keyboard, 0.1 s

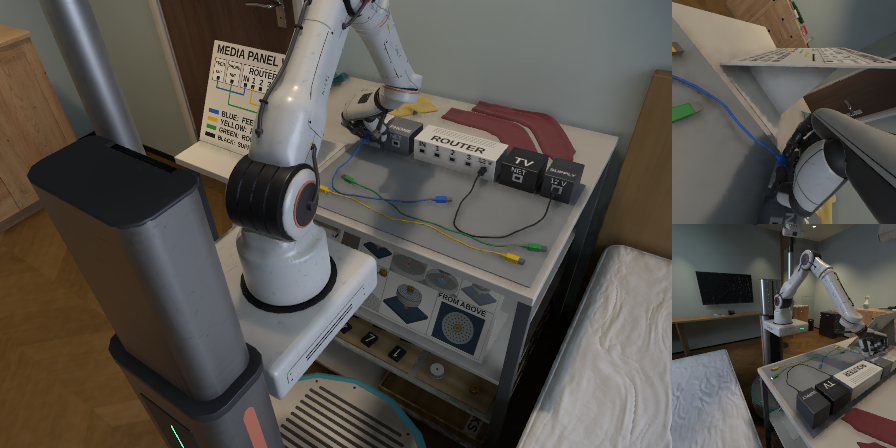R 35 762 1270, 17 91 38, -82 -9 57, 6, tips 25 48 154, 25 87 156, 9 64 89, -14 61 80, -31 59 72. Base. Camera 797, -5 65 76, 100 8 0

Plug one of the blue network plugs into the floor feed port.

> a1 s1 x1
